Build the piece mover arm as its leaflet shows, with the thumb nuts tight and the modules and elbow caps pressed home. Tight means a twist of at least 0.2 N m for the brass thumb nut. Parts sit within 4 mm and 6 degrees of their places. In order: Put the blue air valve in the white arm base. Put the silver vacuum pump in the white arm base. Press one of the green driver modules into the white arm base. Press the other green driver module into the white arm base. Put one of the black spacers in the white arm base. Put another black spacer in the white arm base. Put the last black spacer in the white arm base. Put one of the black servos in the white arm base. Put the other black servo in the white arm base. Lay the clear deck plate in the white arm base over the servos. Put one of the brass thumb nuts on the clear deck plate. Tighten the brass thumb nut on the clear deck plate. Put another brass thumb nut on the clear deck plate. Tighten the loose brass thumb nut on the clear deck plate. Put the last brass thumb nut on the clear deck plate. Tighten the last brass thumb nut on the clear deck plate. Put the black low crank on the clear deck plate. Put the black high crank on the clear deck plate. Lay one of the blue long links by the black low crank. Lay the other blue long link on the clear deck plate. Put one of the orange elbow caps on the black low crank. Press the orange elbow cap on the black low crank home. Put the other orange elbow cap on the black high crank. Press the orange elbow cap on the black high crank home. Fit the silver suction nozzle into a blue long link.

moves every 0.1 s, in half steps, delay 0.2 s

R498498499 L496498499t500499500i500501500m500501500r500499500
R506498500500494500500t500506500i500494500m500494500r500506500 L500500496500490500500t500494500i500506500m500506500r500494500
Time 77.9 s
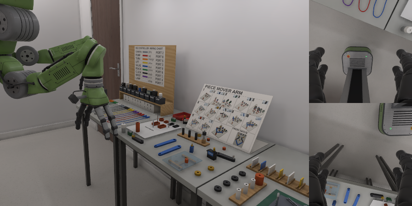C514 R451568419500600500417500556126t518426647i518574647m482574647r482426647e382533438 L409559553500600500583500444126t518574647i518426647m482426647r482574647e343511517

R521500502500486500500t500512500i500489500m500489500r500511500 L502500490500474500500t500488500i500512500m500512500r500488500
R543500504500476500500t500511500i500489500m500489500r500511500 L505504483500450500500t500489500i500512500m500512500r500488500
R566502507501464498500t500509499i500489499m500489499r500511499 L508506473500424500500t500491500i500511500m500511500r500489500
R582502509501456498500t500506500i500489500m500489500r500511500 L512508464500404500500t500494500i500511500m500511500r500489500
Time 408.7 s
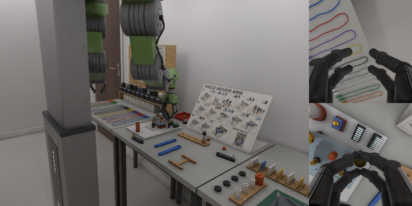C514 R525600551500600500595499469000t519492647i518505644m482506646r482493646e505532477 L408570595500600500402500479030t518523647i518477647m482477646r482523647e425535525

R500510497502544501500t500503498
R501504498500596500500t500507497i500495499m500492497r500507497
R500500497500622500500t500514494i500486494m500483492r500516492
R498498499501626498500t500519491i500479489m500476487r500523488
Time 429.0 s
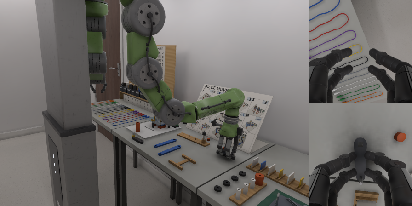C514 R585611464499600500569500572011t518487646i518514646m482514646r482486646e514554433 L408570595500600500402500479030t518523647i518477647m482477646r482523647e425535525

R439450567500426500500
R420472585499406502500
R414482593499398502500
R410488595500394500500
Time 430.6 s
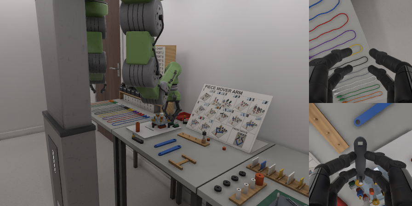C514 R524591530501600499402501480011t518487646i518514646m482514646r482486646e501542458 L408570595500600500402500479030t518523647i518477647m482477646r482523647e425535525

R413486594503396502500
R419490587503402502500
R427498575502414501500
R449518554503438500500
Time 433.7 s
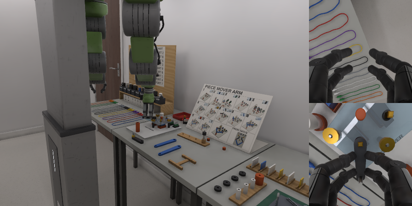C514 R493603563500600500488500401012t518486646i518515646m482514646r482486646e492529486 L408570595500600500402500479030t518523647i518477647m482477646r482523647e425535525

Rt500498499i500501499m500501499r500499499
Rt500498499i500502499m500502499r500498499
Rt500493500i500506500m500507500r500494500
hold
Rt500496501
Rm500502500
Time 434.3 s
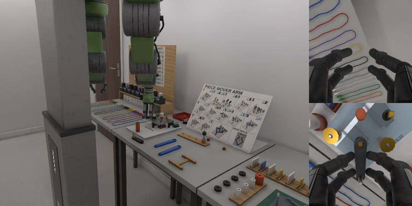C514 R493603563500600500489500401020t518482646i518519646m482518646r482482646e492529486 L408570595500600500402500479030t518523647i518477647m482477646r482523647e425535525

hold
hold
hold
hold
hold
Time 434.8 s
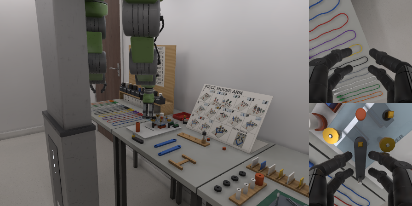C514 R493603563500600500489500401028t518478647i518523646m482523647r482478646e492529486 L408570595500600500402500479030t518523647i518477647m482477646r482523647e425535525

hold
hold
hold
hold
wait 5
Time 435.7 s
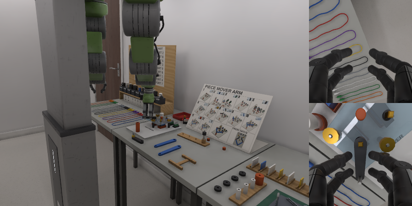C514 R493603563500600500489500401028t518478647i518523646m482523647r482478646e492529486 L408570595500600500402500479030t518523647i518477647m482477646r482523647e425535525

hold
hold
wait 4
R498482496
R497466490500502500500t500498500i500501500m500501500r500498500
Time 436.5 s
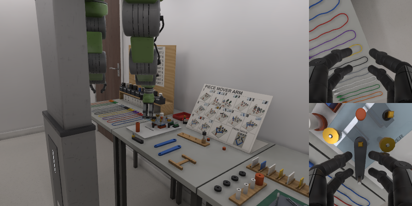C514 R493603563500600500489500401028t518478647i518523646m482523647r482478646e492529486 L408570595500600500402500479030t518523647i518477647m482477646r482523647e425535525

R493452472500510500500
R488450446500518500500
R480468417500528500500i500501500
R473494394498536499500
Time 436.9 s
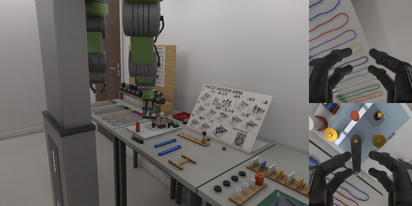C514 R492596560500600501484501401031t518476647i518523646m482523647r482476646e491530483 L408570596500600500402500479030t518523647i518477647m482477646r482523647e425535525

R470510384497542500500
R471514383497544500500
R470514384497542500500
R470514384497542500500
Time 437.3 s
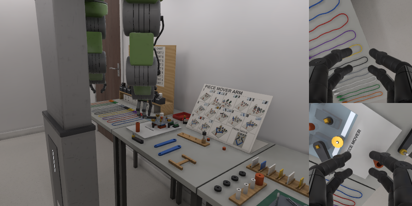C514 R487594539500600502459502409032t518476647i518524647m482524647r482476646e490540464 L408570595500600500402500479030t518523647i518477647m482477646r482523647e425535525

R471516390497540500500
R475524398497538500500
R481538423497528500500
R489548449497518500500
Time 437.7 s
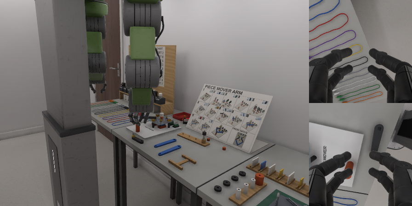C514 R481597516500600501435501424032t518476647i518524647m482524647r482476646e489547442 L408570595500600500402500479030t518523647i518477647m482477646r482523647e425535525

R494550475
R497542490
R500524497
hold
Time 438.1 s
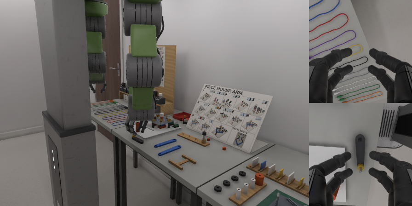C514 R479606507501600500427501432032t518476647i518524647m482524647r482476646e489551431 L408570595500600500402500479030t518523647i518477647m482477646r482523647e425535525

hold
R500514497502502501500
R501528498
R500534500
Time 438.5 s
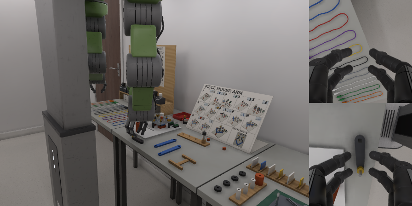C514 R479608507500600500427500432032t518476647i518524647m482524647r482476646e489552431 L408570595500600500402500479030t518523647i518477647m482477646r482523647e425535525

R500530500
R498518499
R500506497
Re500484503
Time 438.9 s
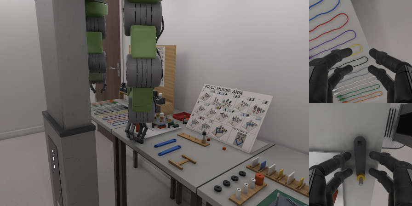C514 R479615508500600500426500432032t518476647i518524647m482524647r482476646e489554431 L408570595500600500402500479030t518523647i518477647m482477646r482523647e425535525

Rt500503500i500497500m500497500r500502500
Rt500505500i500495500m500495500r500504500
Rt500505500r500504500
Rt500505500i500495500m500495500r500504500
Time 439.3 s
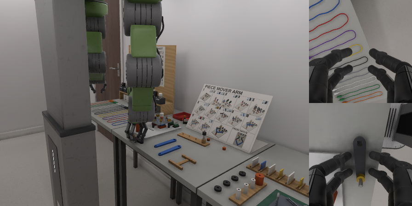C514 R479615508500600500426500432029t518477647i518523647m482523647r482477646e489553431 L408570595500600500402500479030t518523647i518477647m482477646r482523647e425535525

Rt500505500i500495500m500495500r500504500
Rt500505500i500495500m500495500r500504500
Rt500505500i500495500m500495500r500504500
Rt500501500i500499500m500495500r500504500
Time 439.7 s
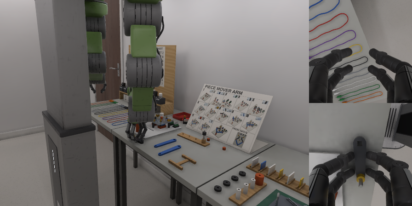C514 R479615508500600500426500432017t518484647i518517647m482517647r482481646e489553431 L408570595500600500402500479030t518523647i518477647m482477646r482523647e425535525

Rm500499499r500505500
Rt500507498i500492497m500492497r500507498
Rt500516493i500479491m500480491r500518492
Rt500523489i500469484m500469484r500528485
Rt500523488i500467482m500468482r500530483
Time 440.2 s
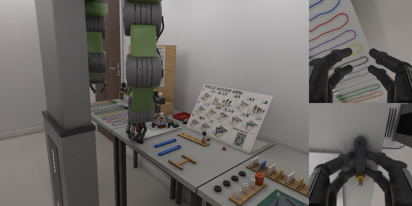C514 R479615508500600500426500432015t518485647i518516647m482515647r482484647e489553431 L408570595500600500402500479030t518523647i518477647m482477646r482523647e425535525

hold
Rr500529484
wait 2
R501480498
R504462501500494500500
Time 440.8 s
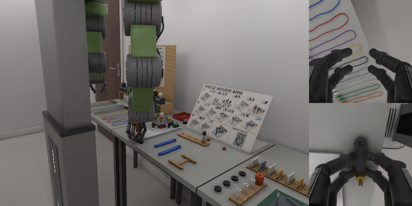C514 R479615508500600500426500432011t518487646i518514646m482513646r482486646e489553431 L408570595500600500402500479030t518523647i518477647m482477646r482523647e425535525

R512440511500474500500
R523432523500450500500
R538440536500420500500
R548458546498398499500
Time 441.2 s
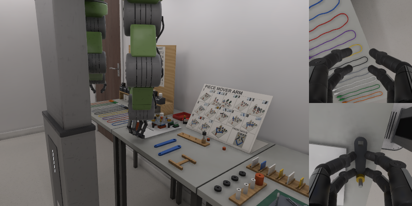C514 R481607509500600501435500424011t518487646i518514646m482513646r482486646e489551432 L408570595500600500402500479030t518523647i518477647m482477646r482523647e425535525

R554466551498388499500
R554468554501386498500
R554468551501386498500
R552468550501386498500
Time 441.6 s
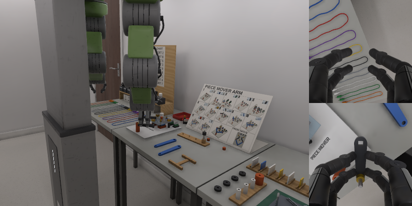C514 R491598519500600500501500400011t518487646i518514646m482513646r482486646e490545441 L408570595500600500402500479030t518523647i518477647m482477646r482523647e425535525

R552468550501386498500
R552470550503388500500
R549474548502394501500
R544484541500406500500
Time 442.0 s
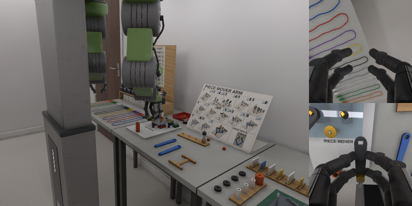C514 R502592530500600500573500431011t518487646i518514646m482513646r482486646e493538453 L408570595500600500402500479030t518523647i518477647m482477646r482523647e425535525

R533508530501430498500
R519530517503456500500
R508540506503478500500
R503536500
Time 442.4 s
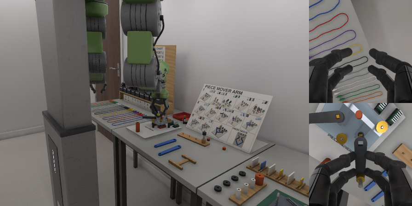C514 R510591539500600499599500483011t518487646i518514646m482513646r482486646e497532462 L408570596500600500402500479030t518523647i518477647m482477646r482523647e425535525

R500524497501498498500
R500508497
hold
hold
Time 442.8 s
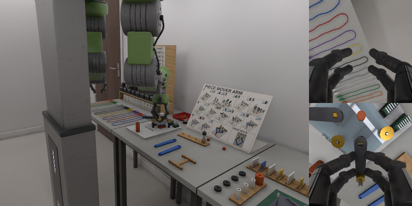C514 R511598539500600500600500490011t518487646i518514646m482513646r482486646e498534463 L408570595500600500402500479030t518523647i518477647m482477646r482523647e425535525

R500500497
R501502498
hold
hold
hold
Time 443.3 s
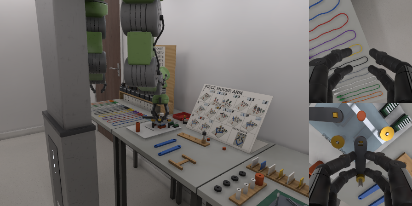C514 R511598539500600500600500490011t518487646i518514646m482513646r482486646e497534463 L408570595500600500402500479030t518523647i518477647m482477646r482523647e425535525

R500502497
R500506497
R500510497
R500512497
R500514497
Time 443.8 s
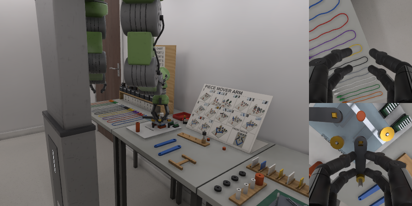C514 R511599539500600500600500490011t518487646i518514646m482513646r482486646e498535463 L408570595500600500402500479030t518523647i518477647m482477646r482523647e425535525

R498516499
hold
hold
hold
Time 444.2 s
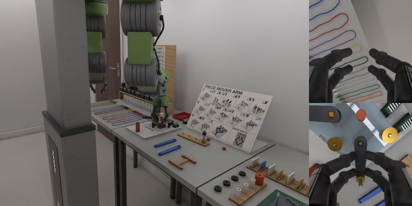C514 R511602540500600500600500490011t518487646i518514646m482513646r482486646e498536463 L408570595500600500402500479030t518523647i518477647m482477646r482523647e425535525

R500500497t500517492i500475488m500476488r500523489
Rt500506498i500491497m500491497r500508497
Rt500499500i500501500m500501500r500499500
Rt500499500i500501500m500501500r500499500
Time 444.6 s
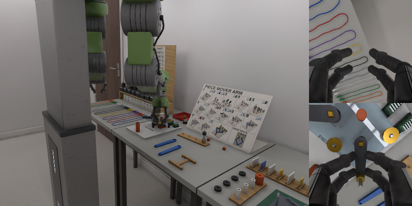C514 R511603540500600500600500490012t518487646i518515646m482513646r482486646e497536463 L408570595500600500402500479030t518523647i518477647m482477646r482523647e425535525

Rt500498500i500502500m500502500r500499500
Rt500498500i500502500m500502500r500498500
Rt500494500i500505500m500506500r500495500
Rt500492500i500507500m500506500r500493500
Rt500492500i500507500r500495501
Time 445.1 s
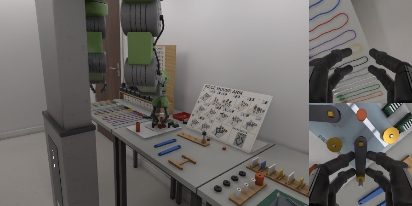C514 R511603540500600500600500490018t518484647i518518647m482517647r482483646e497536463 L408570595500600500402500479030t518523647i518477647m482477646r482523647e425535525

Rt500494500i500506500r500498501
Rt500498500
Rt500501500r500501500
Rt500502500i500499500
Rt500504499i500495499m500495498r500506498
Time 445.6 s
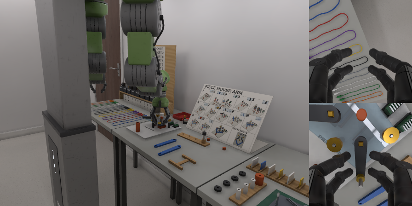C514 R511603540500600500600500490034t518476647i518525646m482522647r482477647e497536463 L408570595500600500402500479030t518523647i518477647m482477646r482523647e425535525

Rt500508498i500488497m500489496r500512496
R500496497t500508497i500487496m500488496r500512496
R500480497t500498501i500502501m500504501r500495501
R499462494500508500500m500508503r500492502
R501446486500532500500i500508503m500509503r500491502
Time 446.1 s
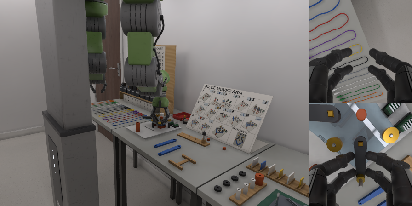C514 R511602539500600500600500490017t518483644i518516644m482515644r482485645e497536463 L408570595500600500402500479030t518523647i518477647m482477646r482523647e425535525

R502456484500538500500i500503501m500504501r500496501
R501478488500524500500r500499500
Rr500501500
Rm500499500
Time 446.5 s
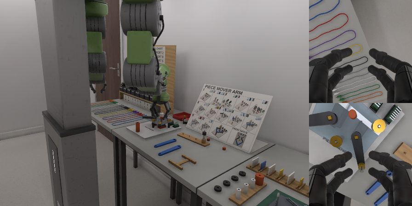C514 R511594538500600501596500472029t518477647i518523647m482523647r482476647e497534461 L408570595500600500402500479030t518523647i518477647m482477646r482523647e425535525

R500498497500500500500
R500498497t500494502i500506502m500506502r500494502
Rt500482504i500522504m500522504r500478504
Rt500461503i500535503m500535503r500465503
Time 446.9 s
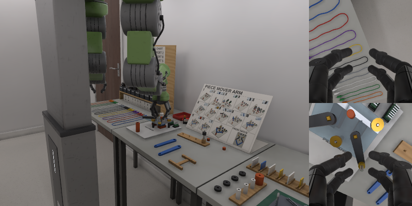C514 R511594537500600500596500471030t518477647i518523647m482523647r482477647e497534461 L408570596500600500402500479030t518523647i518477647m482477646r482523647e425535525

Rt500459499i500544498m500544498r500457498
Rt500468496i500533496m500533496r500467496
Rt500484496
Rt500493498
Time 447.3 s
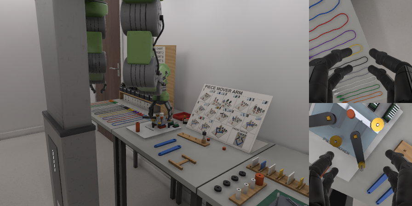C514 R511594537500600500596500471109t518437650i518562650m482562650r482439650e497534461 L408570595500600500402500479030t518523647i518477647m482477646r482523647e425535525

Ri500502499m500502499r500498499
hold
Rt500503500i500498500m500498500r500502500
R499488494500510500500t500509500i500492500m500493500r500508500
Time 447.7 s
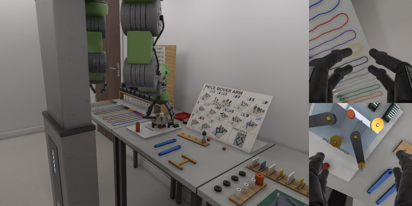C514 R511594537500600500596500471126t518426647i518574647m482574647r482426647e497534461 L408570595500600500402500479030t518523647i518477647m482477646r482523647e425535525

R500476490500522500500t500512500i500489500m500489500r500511500
R501478478500552500500t500510499i500490499m500490499r500511499
R504488468500582500500t500508499i500490499m500490499r500510499
R506500459500602500500t500506500i500489500m500490500r500511500
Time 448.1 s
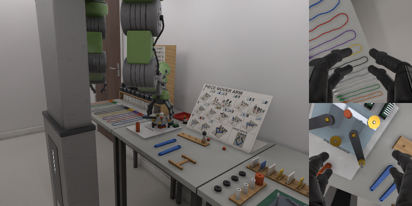C514 R511591536500600501592500460112t518436647i518564647m482565647r482436647e497534460 L408570596500600500402500479030t518523647i518477647m482477646r482523647e425535525

R506500456500612500500t500505500i500488500m500488500r500512500
R504500455500616500500t500505500i500488500m500488500r500512500
R506498456500616500500t500507500i500488497m500489498r500512496
R506500456499618502500t500508500i500488492m500488492r500512491
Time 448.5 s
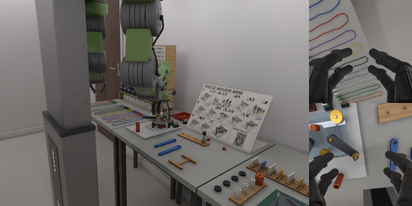C514 R512590528500600501541501409091t518444647i518551647m482552647r482449647e497538454 L408570595500600500402500479030t518523647i518477647m482477646r482523647e425535525

R506500456499618502500t500508500i500487486m500488487r500513486
R506500456497618500500t500509497i500488487m500488486r500512488
R507500455497618500500t500509493i500490491m500489491r500511492
R506500456500618500500t500509490i500491496m500490496r500509497
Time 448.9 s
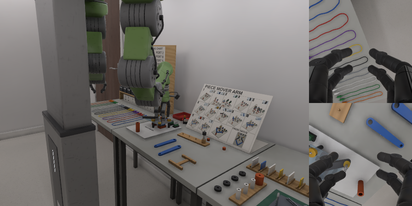C514 R514590520500600501460501408065t518453647i518535637m482536637r482466636e496542447 L408570595500600500402500479030t518523647i518477647m482477646r482523647e425535525

R506500456500616500500t500511487i500497499m500497499r500503499
R506500456499616502500t500511491i500496500m500495500r500503500
R506500456499618502500t500509494
R506500456500618500500t500507498m500497500
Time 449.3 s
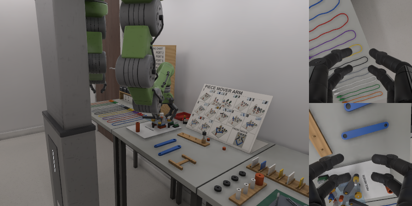C514 R515590511500600501405500469043t518467634i518526631m482526631r482474631e495547440 L408570595500600500402500479030t518523647i518477647m482477646r482523647e425535525

R504502455500616500500t500499502i500498499m500498499r500502499
R504510458499606502500t500503500i500499500m500500499r500501500
R504524465499592502500
R503544477497564500500
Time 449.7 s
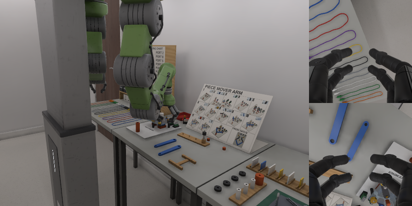C514 R516590503500600501413500549035t518473632i518524630m482523631r482476631e494551433 L408570595500600500402500479030t518523647i518477647m482477646r482523647e425535525

R503560487498534499500
R502568494500514500500
R501568496
R500560497
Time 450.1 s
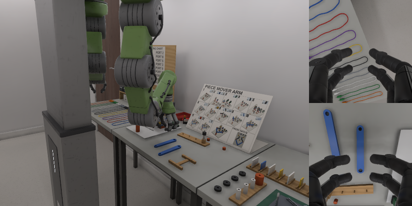C514 R517600499500600500439500579031t518476631i518523631m482524630r482477631e492556428 L408570595500600500402500479030t518523647i518477647m482477646r482523647e425535525

R500550497
R500528497
R500510497
hold
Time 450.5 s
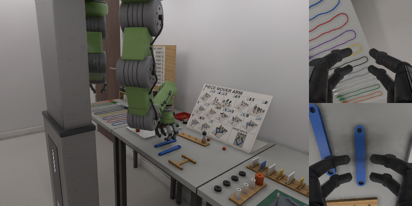C514 R517612499500600499440500580031t518476631i518523631m482524630r482477631e492558427 L408570595500600500402500479030t518523647i518477647m482477646r482523647e425535525

hold
R500510497
R498524499
R498532499
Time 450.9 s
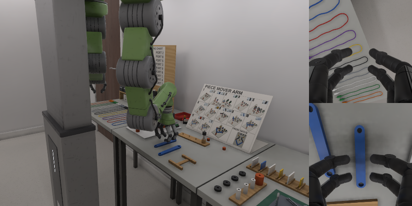C514 R517613499500600500440500580031t518476631i518523631m482524630r482477631e492558426 L408570595500600500402500479030t518523647i518477647m482477646r482523647e425535525

R498530499
R500518497
hold
R500500497
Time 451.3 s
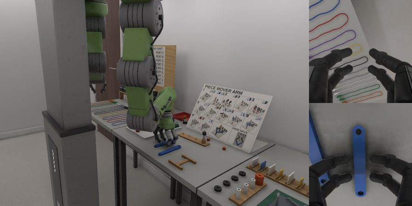C514 R516619499500600500440500580031t518476631i518523631m482524630r482477631e491559426 L408570595500600500402500479030t518523647i518477647m482477646r482523647e425535525

R500500497t500502500i500497500m500498501r500503500
Rt500504500i500495500m500495501r500505500
Rt500504500i500495500m500495500r500505500
Rt500504500i500495500m500495500r500505500
Rt500503500i500495500m500495500r500505500
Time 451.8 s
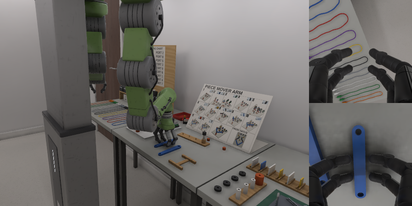C514 R516619499500600500440500580026t518479631i518520631m482521631r482480631e491559426 L408570595500600500402500479030t518523647i518477647m482477646r482523647e425535525

Rt500503500i500495500m500495500r500505500
Rt500503500i500495500m500499500r500501500
Rt500504499i500500499
Rt500501499i500497498m500496498r500504498
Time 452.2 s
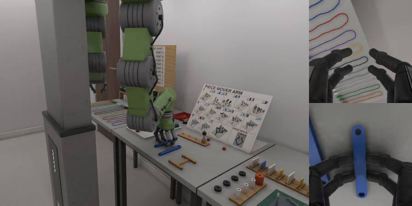C514 R516619499500600500440500580017t518482631i518516631m482517631r482483631e491559426 L408570595500600500402500479030t518523647i518477647m482477646r482523647e425535525

Rt500503497i500493496m500491496r500509496
Rt500505496i500488494m500487493r500512493
Rm500488494r500512494
hold
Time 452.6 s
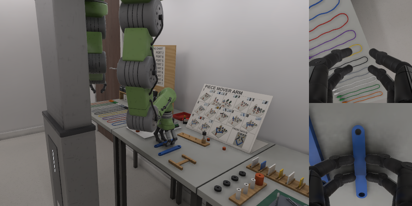C514 R516620499500600500440500580015t518483630i518515630m482516631r482484631e491559426 L408570595500600500402500479030t518523647i518477647m482477646r482523647e425535525

hold
R500480497
R500458497
R500432500501498498500
